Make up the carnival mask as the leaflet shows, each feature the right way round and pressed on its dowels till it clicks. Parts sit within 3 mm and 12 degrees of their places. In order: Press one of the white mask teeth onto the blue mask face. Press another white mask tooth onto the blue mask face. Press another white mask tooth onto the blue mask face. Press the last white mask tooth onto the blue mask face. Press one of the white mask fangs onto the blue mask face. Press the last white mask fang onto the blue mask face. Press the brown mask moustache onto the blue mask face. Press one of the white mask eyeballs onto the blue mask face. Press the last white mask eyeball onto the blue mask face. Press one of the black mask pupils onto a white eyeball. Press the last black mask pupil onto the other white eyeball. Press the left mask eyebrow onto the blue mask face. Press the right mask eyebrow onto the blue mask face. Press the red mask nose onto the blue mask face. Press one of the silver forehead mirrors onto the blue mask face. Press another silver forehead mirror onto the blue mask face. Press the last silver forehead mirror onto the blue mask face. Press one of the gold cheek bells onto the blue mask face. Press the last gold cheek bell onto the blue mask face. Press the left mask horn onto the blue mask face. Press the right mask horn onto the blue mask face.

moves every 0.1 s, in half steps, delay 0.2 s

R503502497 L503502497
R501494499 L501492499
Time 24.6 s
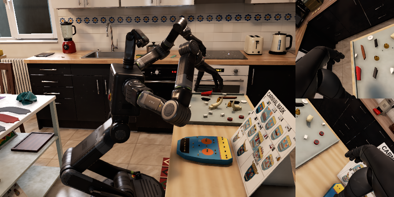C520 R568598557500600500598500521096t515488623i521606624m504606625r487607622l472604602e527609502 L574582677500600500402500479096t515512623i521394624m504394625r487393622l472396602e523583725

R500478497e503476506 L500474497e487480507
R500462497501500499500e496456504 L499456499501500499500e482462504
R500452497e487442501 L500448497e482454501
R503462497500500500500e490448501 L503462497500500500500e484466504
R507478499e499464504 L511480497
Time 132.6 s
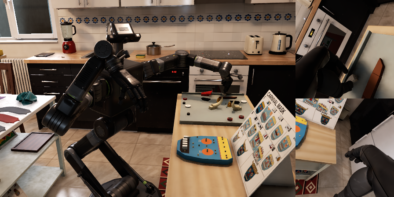C520 R482589482500600500583500444096t515488623i521606624m504606625r487607622l472604602e417598475 L632651693487598518439506421009t515471625i515437625m506456574r490460566l479461560e556592700

L506518500
L504514501
hold
hold
hold
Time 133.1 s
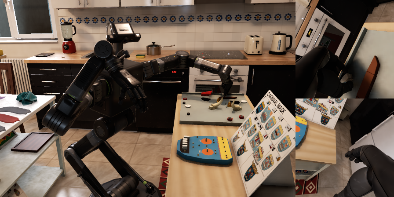C520 R482589482500600500583500444096t515488623i521606624m504606625r487607622l472604602e417598475 L632654693487598517439506421009t515471625i515437625m506456574r490460566l479461560e556593699

Lt500494500i500505500
hold
Lt500494500i500505500
Lt500498499i500502499
Lt501494498i501506498r500500499l500500499
Lt501490497i502510497m500500497r500500497l500500497
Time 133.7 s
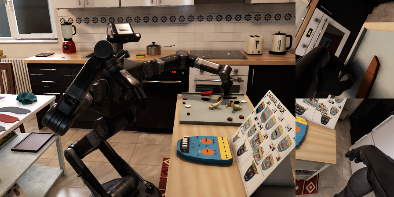C520 R482589482500600500583500444096t515488623i521606624m504606625r487607622l472604602e417598475 L632654693487598517439506421003t515467625i515440626m506456574r490460566l479461560e556593699

Lt501489497i502510497l501500497
Lm500500497r500500497
Lm500500497r500500497l501499497
Lm501500497r500500497
L503502500m501500497r500500497l500500498
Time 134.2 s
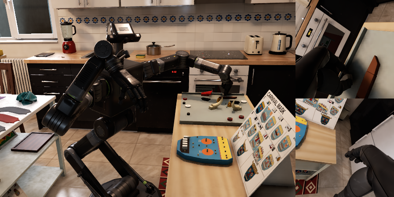C520 R482589482500600500583500444096t515488623i521606624m504606625r487607622l472604602e417598475 L632654693487598517439506421002t515466624i516441625m506456571r490460563l479461557e556593699

L504496499m500500497r500500497l500500498
L504480496
L504460493m500500497r500499497l500499498
L503460494
L503476497m500500497l500499499
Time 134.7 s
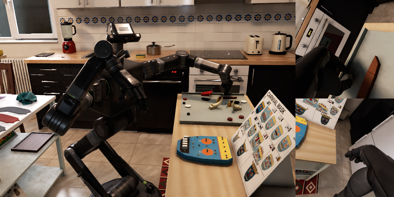C520 R482589482500600500583500444096t515488623i521606624m504606625r487607622l472604602e417598475 L632652693487598517439506421002t515466624i516441625m506456566r490460559l479460553e556592700

Lm500499498r499499499l500499499
hold
hold
Lr500498499
L503500497
L497486486500510500500
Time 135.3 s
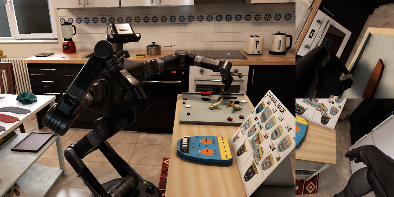C520 R482589482500600500583500444096t515488623i521606624m504606625r487607622l472604602e417598475 L632647692487598517439506421003t515466624i516441625m507455563r490458556l478458551e556592700

L490470467500522500500
L478454443499540501500
L468448425499554501500
L458448409499566501500
L454452399500572500500
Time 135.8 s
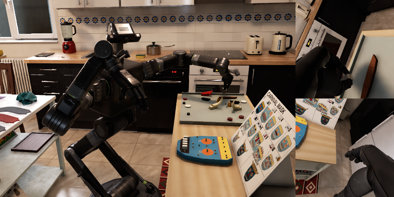C520 R482589482500600500583500444096t515488623i521606624m504606625r487607622l472604602e417598475 L628639683491598520423506436003t515466624i516441626m507455563r490457556l478458551e551592705

L453460395500574500500
L453468392499576501500
L451478394500578503500
L451486394500578503500
L451496396499576501500
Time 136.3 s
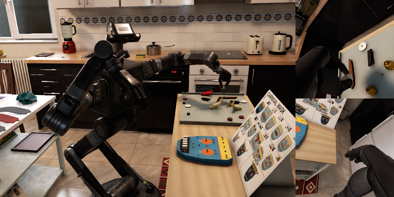C520 R482589482500600500583500444096t515488623i521606624m504606625r487607622l472604602e417598475 L615628656506597522400506498003t515466624i516441625m507455563r490457556l478458551e546594710

L453504395499576501500t502490497
L453518395499576501500
L454528396499576501500
L457544405497570503500
Re475500503 L460556411497566503500e509492492
